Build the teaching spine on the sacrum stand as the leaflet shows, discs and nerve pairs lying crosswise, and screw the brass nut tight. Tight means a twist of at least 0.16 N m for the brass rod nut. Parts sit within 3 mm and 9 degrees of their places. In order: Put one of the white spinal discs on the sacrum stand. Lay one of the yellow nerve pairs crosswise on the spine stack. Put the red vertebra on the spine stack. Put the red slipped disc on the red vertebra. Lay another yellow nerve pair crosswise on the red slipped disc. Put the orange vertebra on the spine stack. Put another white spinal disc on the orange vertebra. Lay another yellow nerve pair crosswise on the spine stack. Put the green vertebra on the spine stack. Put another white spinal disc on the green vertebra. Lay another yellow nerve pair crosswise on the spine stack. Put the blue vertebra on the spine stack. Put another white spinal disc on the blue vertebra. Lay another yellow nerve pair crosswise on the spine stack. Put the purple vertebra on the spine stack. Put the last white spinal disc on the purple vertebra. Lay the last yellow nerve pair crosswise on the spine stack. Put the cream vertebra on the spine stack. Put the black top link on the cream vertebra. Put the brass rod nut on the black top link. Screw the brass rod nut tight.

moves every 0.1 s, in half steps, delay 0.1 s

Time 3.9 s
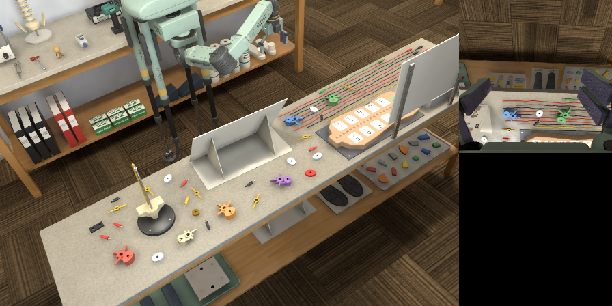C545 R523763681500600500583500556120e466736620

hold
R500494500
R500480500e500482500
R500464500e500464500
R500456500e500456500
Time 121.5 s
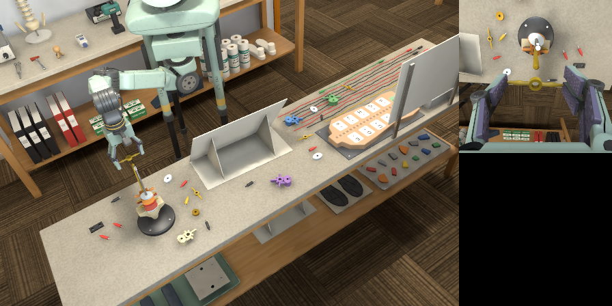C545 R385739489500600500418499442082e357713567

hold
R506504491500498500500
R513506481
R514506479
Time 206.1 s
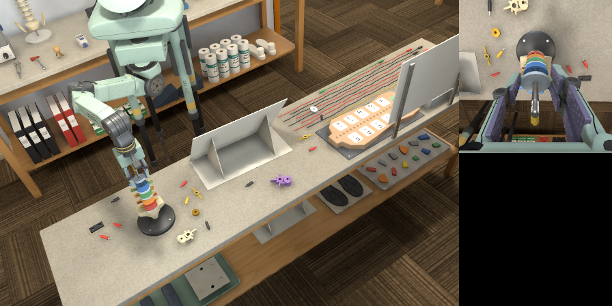C545 R392757478500600500415500447044e336714547

R500518500
hold
hold
hold
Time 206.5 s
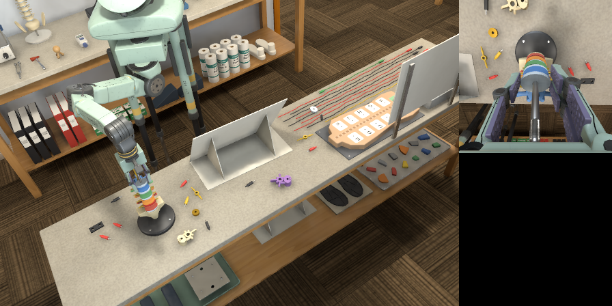C545 R392760478500600500415500447044e336715547

R500502500500500500515
R500502500500500500511
hold
hold
hold
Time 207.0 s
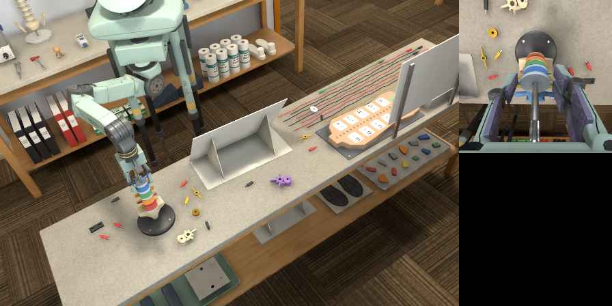C545 R392760478500600500415500447055e336715547

hold
R498492502
R495480505
R486474523
R469476549
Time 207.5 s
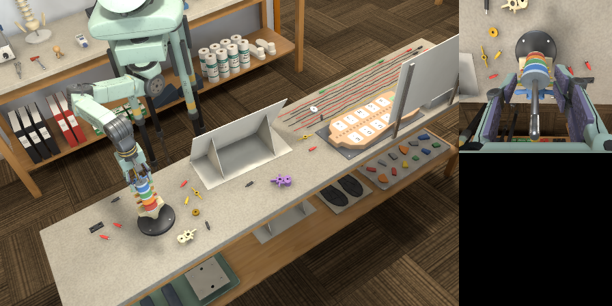C545 R391757479500600500415500447055e334714549

R457480568
R451482573
R457486568502500500503
R463490559502498500500
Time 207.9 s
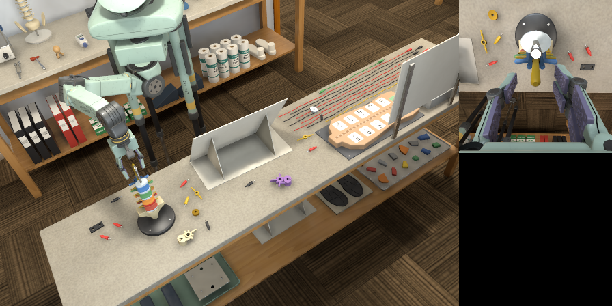C545 R382753494500600499415500447056e322711561

R472494544502496500496
R483496526
R494500511
R499502504
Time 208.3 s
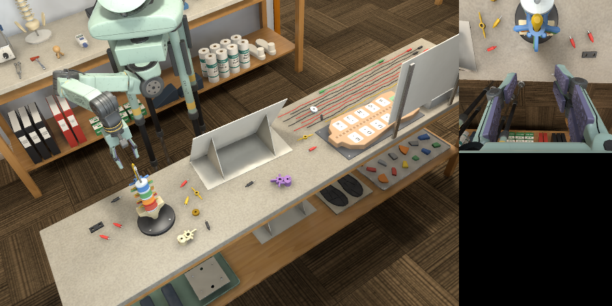C545 R377752502501600500416500445053e317711567

hold
hold
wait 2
B499501500
B497503500
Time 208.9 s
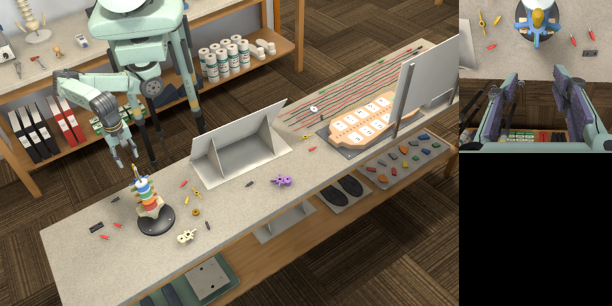C545 R377752502501600500416501445053e317711567

B495507500
B492510500
B489513500
B486516500
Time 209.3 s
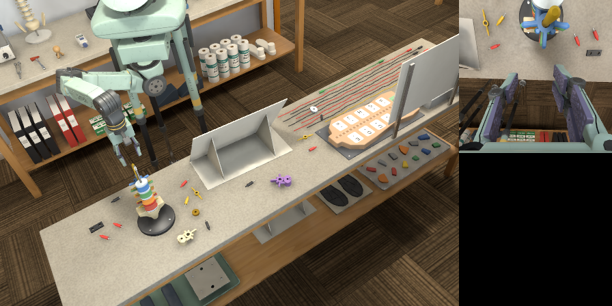C545 R381752505501600500416501445053e321711570

B483520500
B481523500
B479525499
B477528499
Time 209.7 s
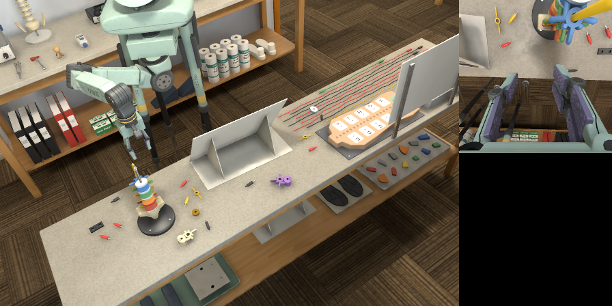C545 R390752514501600500416501445053e330711579

B474531500
B472533500
B470535500
B469536499
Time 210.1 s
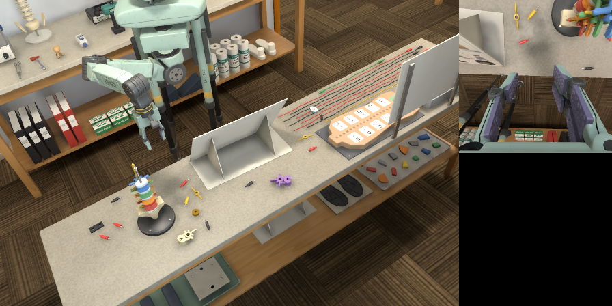C545 R404752527501600500416501445053e344711592

B467539499
B465541500
B465542500
B464543500
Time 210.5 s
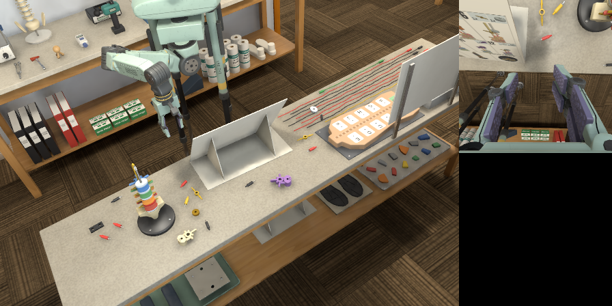C545 R421752542501600500416501445053e361711607

B463543499
B462545499
B462546499
B462546500
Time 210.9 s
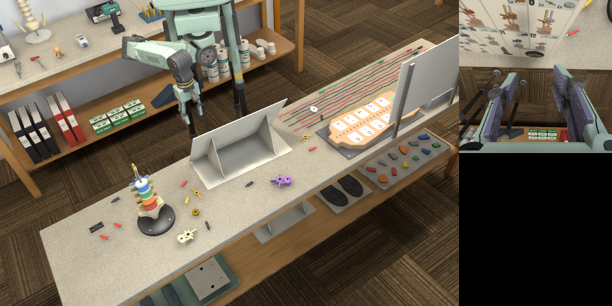C545 R439752559501600500416501446053e379711624

B461545500
B462544500
B463544499
B464543499
